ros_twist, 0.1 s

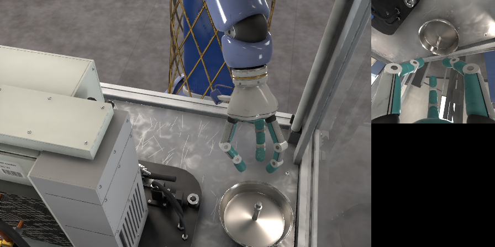R 812 201 167, 51 25 -82, -44 90 0, 44, tips 0 -30 147, 26 15 146, -26 15 147. Camera 1210 161 770, -60 -14 -79, -22 97 -1

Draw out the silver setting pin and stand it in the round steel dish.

finished: true
